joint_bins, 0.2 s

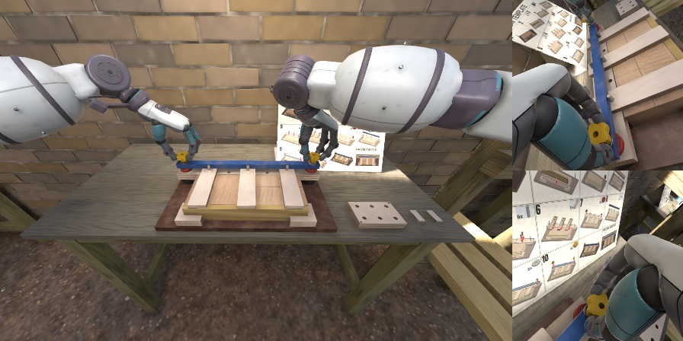R joints 136 30 -92 103 70 -115 127, 764 -98 129, 0 0 -100, 49 -87 0, 28, tips 20 33 153, 31 82 154, 5 81 153. L joints 133 71 -88 103 117 -68 -40, 699 326 130, 1 0 -100, -35 94 -1, 28, tips 23 -34 153, 30 -82 154, 6 -82 154. Torso joints 278. Camera 264 13 421, 79 12 -60, 15 -99 0

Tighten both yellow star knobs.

128 128 128 128 128 128 128 75 129 124 128 128 133 128 128 132 128 128 128 128 128 128 128 128 75 128 132 128 127 124 128 128 123 128 128
